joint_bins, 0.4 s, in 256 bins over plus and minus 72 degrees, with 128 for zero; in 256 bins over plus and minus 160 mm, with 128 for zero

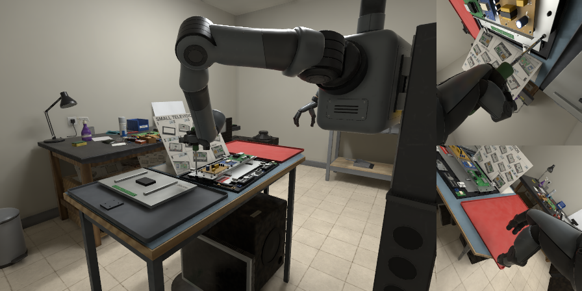R joints -36 105 4 84 -27 44 103, 469 -516 184, 0 0 -100, 84 54 0, 63, tips 16 7 123, 27 86 125, 6 86 125, -16 86 121. L joints 85 70 -122 108 -20 -43 34, 652 233 169, 84 49 -23, -39 84 37, 0, tips 23 -35 94, 25 -42 68, 6 -39 66, -13 -37 59. Torso joints 737. Base. Camera -165 803 370, 70 -68 -22, -70 -72 -1

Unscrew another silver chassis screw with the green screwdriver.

128 128 129 128 127 128 128 165 128 128 128 128 128 128 128 128 128 128 128 128 130 118 128 132 159 96 124 0 128 128 128 128 128 128 128 126 132 128 125 130 128 128 128 128
